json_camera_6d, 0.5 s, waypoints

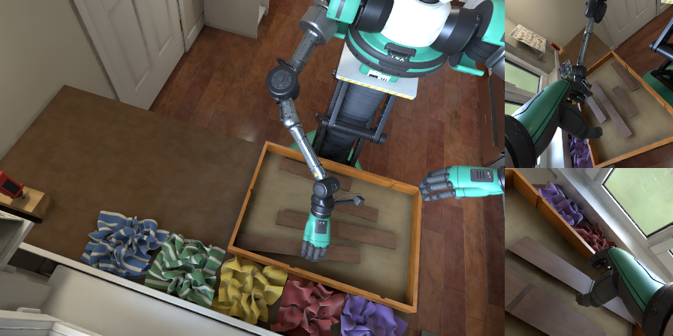R 202 241 981, -7 49 87, -7 87 -49, 66, tips 15 7 124, 21 87 126, 4 88 125, -12 87 122, -28 89 109. L 477 57 773, -7 47 88, 95 30 -8, 71, tips 15 -4 124, 21 -90 125, 4 -89 125, -12 -89 121, -27 -90 109. Base. Camera 1764, 7 -47 -88
{"right": {"position": [0.202, 0.241, 0.981], "rotation": [0.995, 0.101, 0.028, -0.074, 0.868, -0.492], "gripper": 0.066, "thumb": [0.015, 0.007, 0.124], "index": [0.021, 0.087, 0.126], "middle": [0.004, 0.088, 0.125], "ring": [-0.012, 0.087, 0.122], "little": [-0.028, 0.089, 0.109]}, "left": {"position": [0.477, 0.057, 0.773], "rotation": [0.298, -0.832, 0.468, 0.952, 0.296, -0.081], "gripper": 0.071, "thumb": [0.015, -0.004, 0.124], "index": [0.021, -0.090, 0.125], "middle": [0.004, -0.089, 0.125], "ring": [-0.012, -0.089, 0.121], "little": [-0.027, -0.090, 0.109]}, "base": [0.000, 0.000, 0.000]}

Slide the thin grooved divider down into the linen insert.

{"right": {"position": [0.148, 0.245, 0.983], "rotation": [0.993, 0.121, 0.010, -0.102, 0.875, -0.474], "gripper": 0.063, "thumb": [0.015, 0.007, 0.124], "index": [0.021, 0.086, 0.126], "middle": [0.004, 0.087, 0.125], "ring": [-0.012, 0.086, 0.122], "little": [-0.028, 0.089, 0.109]}, "left": {"position": [0.477, 0.057, 0.773], "rotation": [0.298, -0.832, 0.468, 0.952, 0.296, -0.081], "gripper": 0.071, "thumb": [0.014, -0.004, 0.124], "index": [0.021, -0.090, 0.125], "middle": [0.004, -0.089, 0.125], "ring": [-0.012, -0.089, 0.121], "little": [-0.027, -0.091, 0.109]}, "base": [0.000, 0.000, -0.001]}
